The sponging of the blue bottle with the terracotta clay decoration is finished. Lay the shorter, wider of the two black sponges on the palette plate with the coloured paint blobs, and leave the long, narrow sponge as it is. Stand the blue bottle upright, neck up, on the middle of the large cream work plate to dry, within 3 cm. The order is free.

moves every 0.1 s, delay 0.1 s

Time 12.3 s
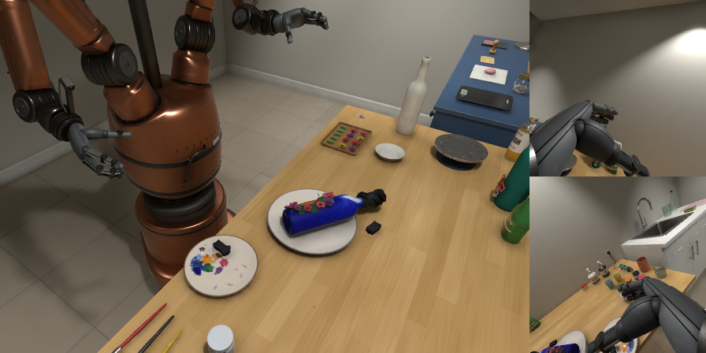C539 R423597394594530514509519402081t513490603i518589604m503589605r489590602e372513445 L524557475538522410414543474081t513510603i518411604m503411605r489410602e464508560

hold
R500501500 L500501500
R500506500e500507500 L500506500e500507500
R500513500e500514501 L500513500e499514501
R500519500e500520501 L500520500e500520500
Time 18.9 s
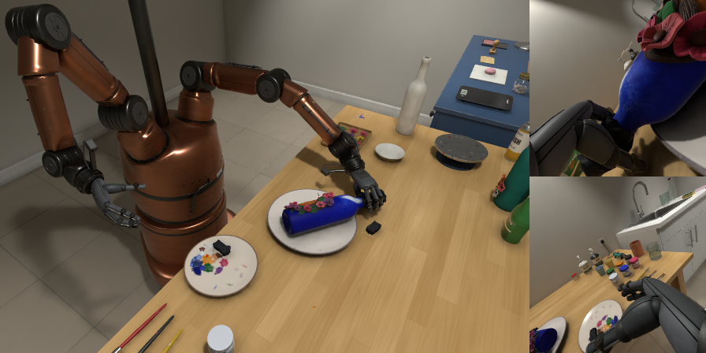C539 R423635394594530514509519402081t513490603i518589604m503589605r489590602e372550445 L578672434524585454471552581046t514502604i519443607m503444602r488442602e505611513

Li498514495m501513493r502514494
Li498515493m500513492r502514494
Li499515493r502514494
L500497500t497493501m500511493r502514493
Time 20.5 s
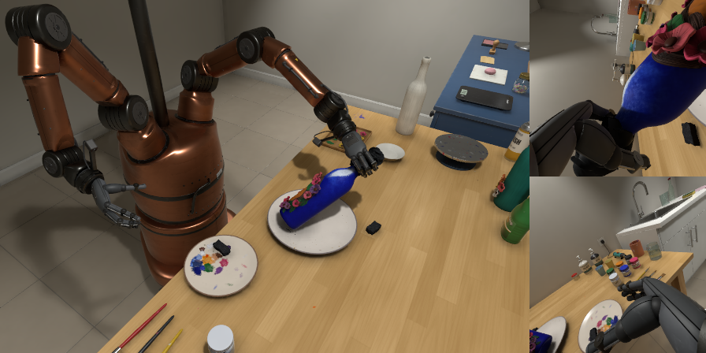C539 R423635394594530514509519402081t513490603i518589604m503589605r489590602e372550445 L568635430560575472505531595037t519503604i520457603m505450599r489450598e490577512

L485474497510499484500e477480496
L483478496509499483500e470482489
L481482496509498484500e458487477
L479483495509498484500e452492472
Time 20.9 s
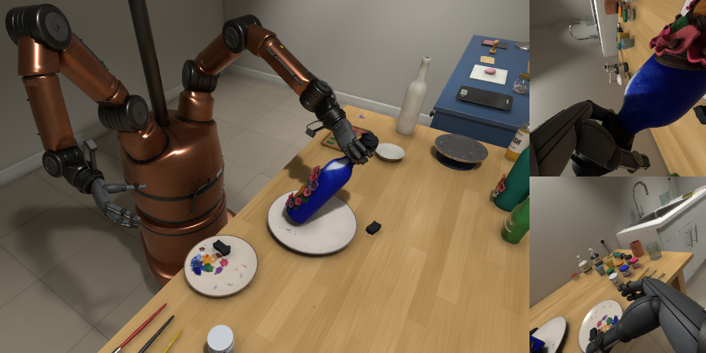C539 R423635394594530514509519402081t513490603i518589604m503589605r489590602e372550445 L562624429577562483511514598036t519503604i520457603m505450599r489450598e479569509

L478481495508498487500
L478479495508498490500
L477479494507499493500
L475478493507499494500
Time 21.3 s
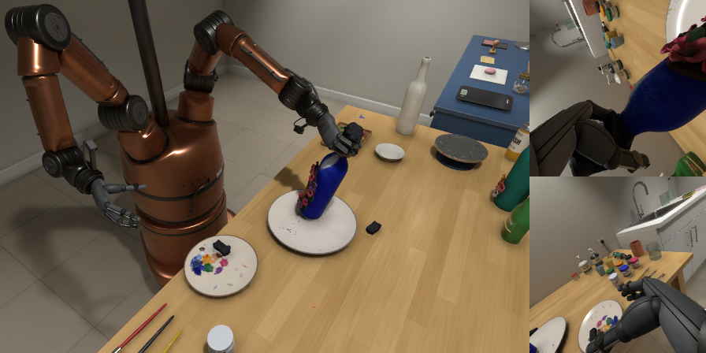C539 R423635394594530514509519402081t513490603i518589604m503589605r489590602e372550445 L554615426588546492509500600035t519501604i520457603m505452598r489452598e460566499

L474480492506499495500
L475485493506499495500
L480492494505500495500
L484497495503500495500
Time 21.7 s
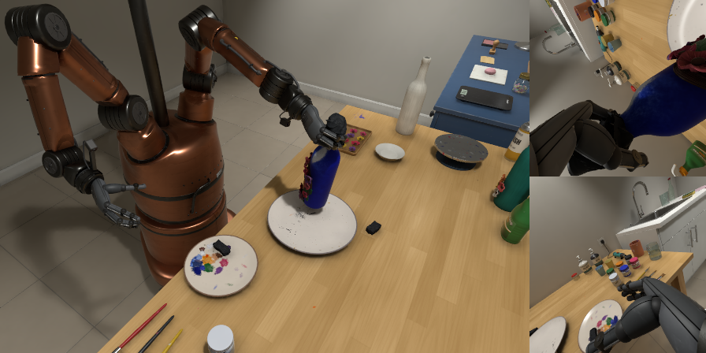C539 R423635394594530514509519402081t513490603i518589604m503589605r489590602e372550445 L544607423592539497508490599033t519500604i520457604m505452598r489453597e450563499

L490499497502500497500
hold
hold
hold
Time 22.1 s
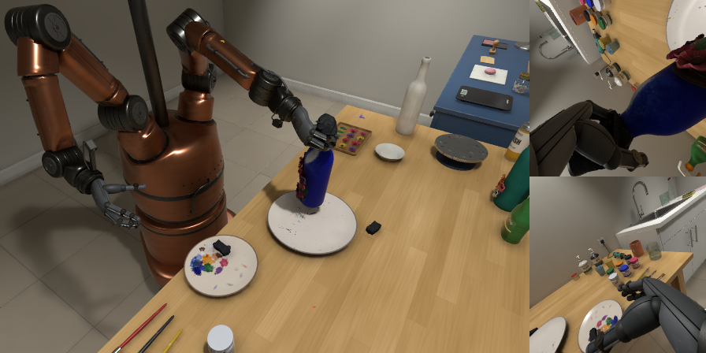C539 R423635394594530514509519402081t513490603i518589604m503589605r489590602e372550445 L540607421594534498507487599033t519500604i520457604m505452598r489453597e444565496

hold
hold
L498499502
hold
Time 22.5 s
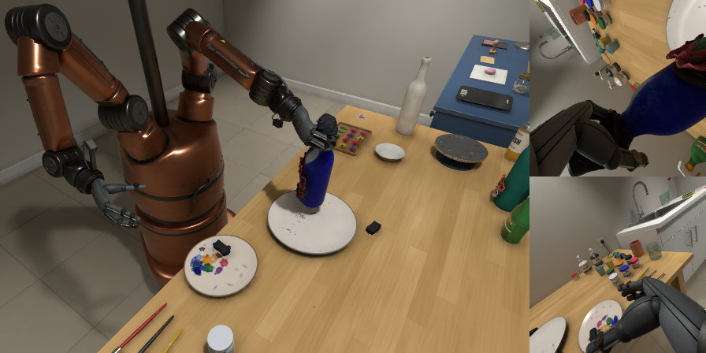C539 R423635394594530514509519402081t513490603i518589604m503589605r489590602e372550445 L540607421594534497507487599033t519500604i520457604m505452598r489453597e444565496

L498499501501500501500
L499499501
hold
L499499501
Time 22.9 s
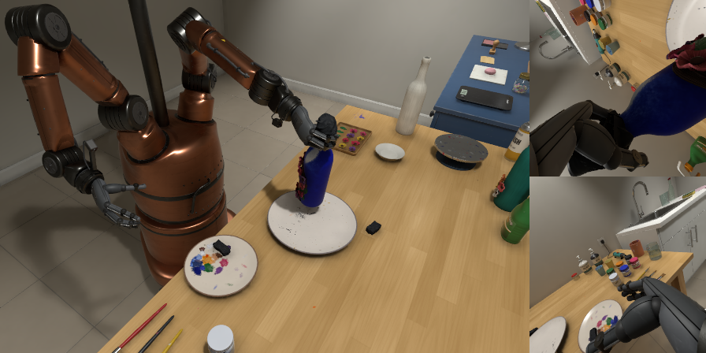C539 R423635394594530514509519402081t513490603i518589604m503589605r489590602e372550445 L540607422594534498507487599033t519500604i520457604m505452598r489453597e444564497

L498501501500499500500
L498504501497497500500
L497506501494496500500
L496507501491494500500
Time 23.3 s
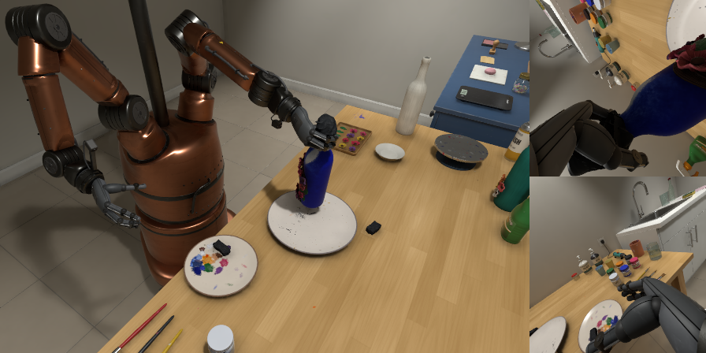C539 R423635394594530514509519402081t513490603i518589604m503589605r489590602e372550445 L540608422594534499505489599033t519500604i520457604m505452598r489453597e441567494

L495507501489494500500
L495508501489494500500
L497508501492495500500
L498509501495496500500
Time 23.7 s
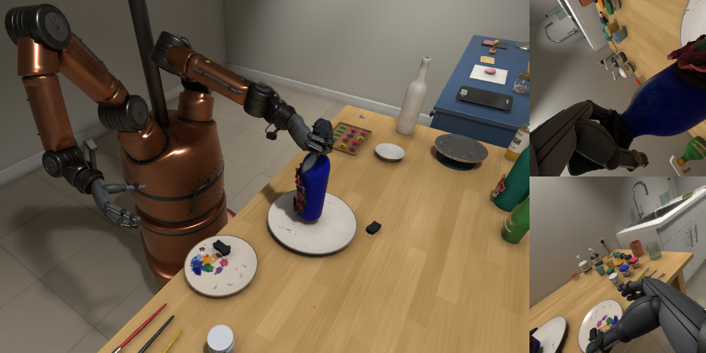C539 R423635394594530514509519402081t513490603i518589604m503589605r489590602e372550445 L538612422594534501497504600033t519500604i520457604m505452598r489453597e430579485

L499508502497498500500
L499506502499499500500
L499504501
L499501500500500500500
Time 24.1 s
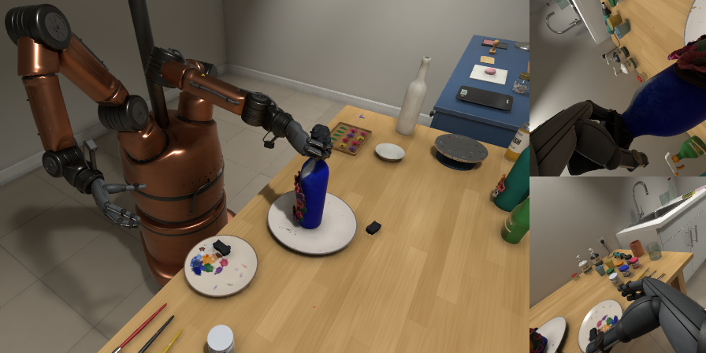C539 R423635394594530514509519402081t513490603i518589604m503589605r489590602e372550445 L538615422594533503493510599033t519500604i520457604m505452598r489453597e427586482

hold
hold
hold
hold
Le503493503
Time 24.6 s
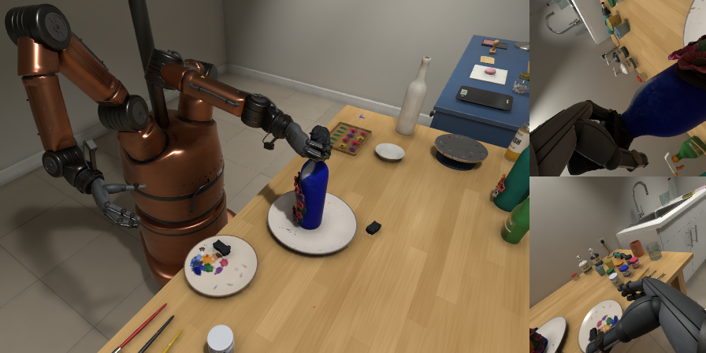C539 R423635394594530514509519402081t513490603i518589604m503589605r489590602e372550445 L538616422594533503493510599033t518500604i520457604m505452598r489453597e426586481

Le505489505
Le507487506
Le507487506
Le508487506
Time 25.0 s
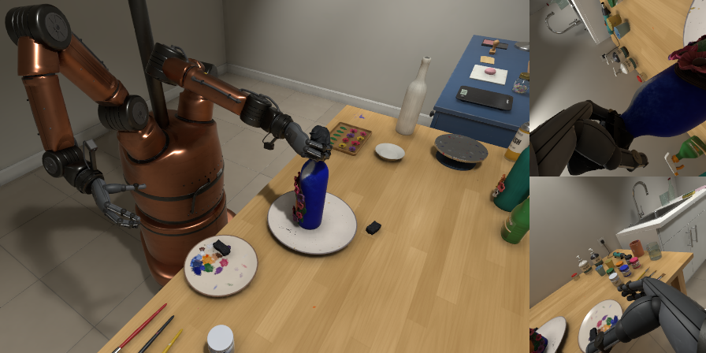C539 R423635394594530514509519402081t513490603i518589604m503589605r489590602e372550445 L538616422594533503493510599033t518500604i520457604m505452598r489453597e428583483

Le508488506
L500500501t498496501i498507497m500505497r501505498e507489506
L499500501t500499500i500501499m500501499r500501500e503493504
L497499502500500500500t500502500i500498500m500498500r500498500e499496502
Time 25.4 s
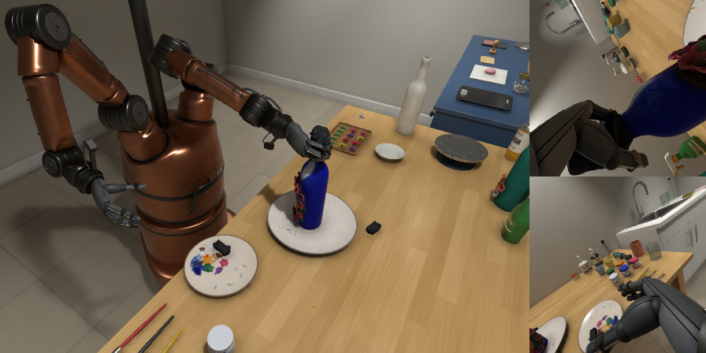C539 R423635394594530514509519402081t513490603i518589604m503589605r489590602e372550445 L538616423594533503493510599034t518501604i520456604m505452598r489453597e431579485

L495498502t500503500i501497500m500497500r500497500
L493496502t498507500i501490501m500488503r499489501
L488494502t495511498i502467502m500468506r498466504
L481492502t493509497i498451496m499465505r499460503
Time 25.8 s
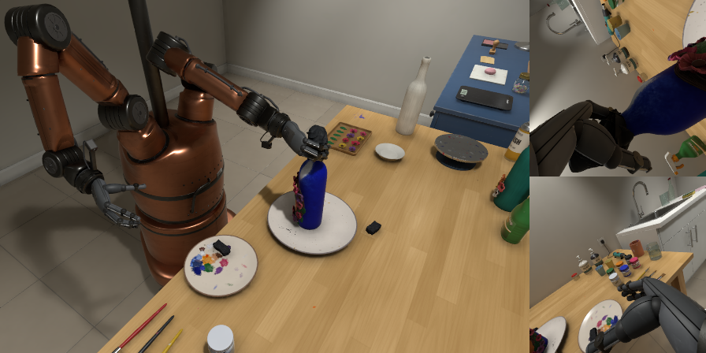C539 R423635394594530514509519402081t513490603i518589604m503589605r489590602e372550445 L535615423594533503493510599049t519507604i521448605m505444600r489444599e429577486

L472490502t495505498i497464496m498473502r501466499
L467489504499500501500t497500500i496486497m498487500r502487499
L466490510497500503500t499498501i498501500r502499500
L471493519495499506500i499503501
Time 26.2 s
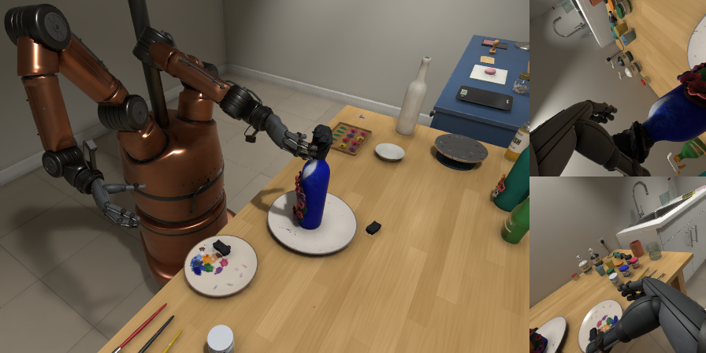C539 R423635394594530514509519402081t513490603i518589604m503589605r489590602e372550445 L523611424594534502494511599081t512513602i519408603m504411605r489407601e420575489

L480498529492499510500i499502501
L490505539490499514500
L503512547488499517500
L514517547486499519500
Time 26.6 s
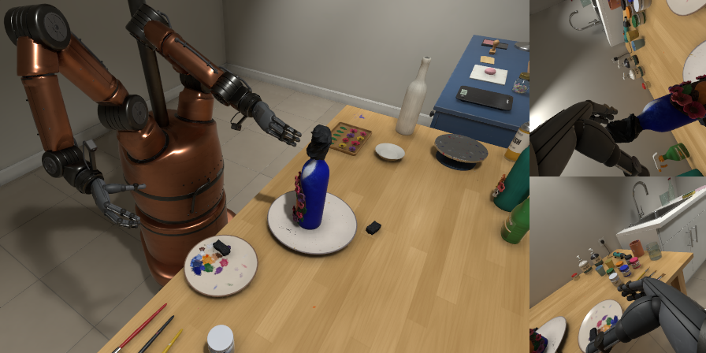C539 R423635394594530515509519402081t513490603i518589604m503589605r489590602e372550445 L515612438587549498490523597081t512511603i518410604m503410605r490409602e415564501

L525522540486499519500
L533525528487499517500
L542527516489499515500
L549529506490499513500
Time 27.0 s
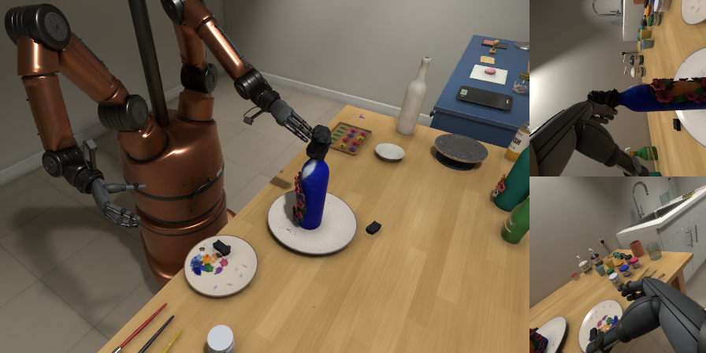C539 R423635394594530514509519402081t513490603i518589604m503589605r489590602e372550445 L526622453572568487480538590081t512511603i518411604m503410605r490409602e437550514

L553531500491499512500
L555532496491500512500
L555532495491500512500e561532498
L554532493490500512500
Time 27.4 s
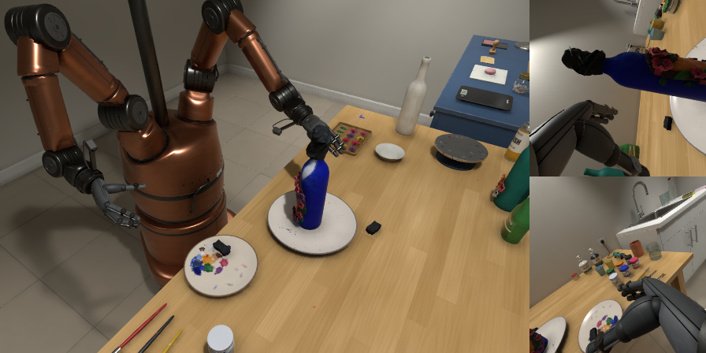C539 R423635394594530514509519402081t513490603i518589604m503589605r489590602e372550445 L549636452559578478472546584081t512511603i518411604m503410605r490409602e466557515

L549532486490500512500
L543531479490499513500
L534530469490499513500
L526528462489499513500
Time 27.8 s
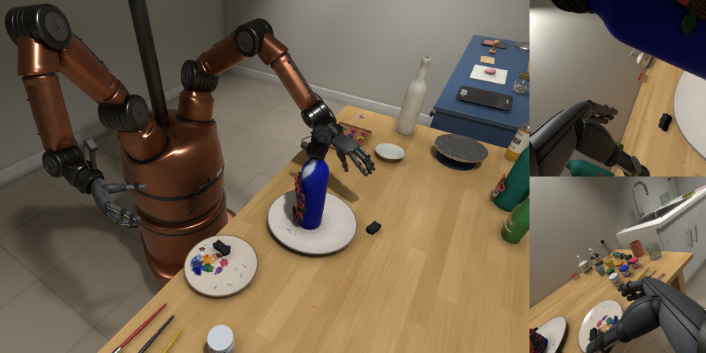C539 R423635394594530514509519402081t513490603i518589604m503589605r489590602e372550445 L568649445544583466462551577081t512511603i518411604m503410605r490409602e489574515

L518525457490500513500
L511521457491500512500
L507516463492499509500e511548489
L504512473494499507500e505538489
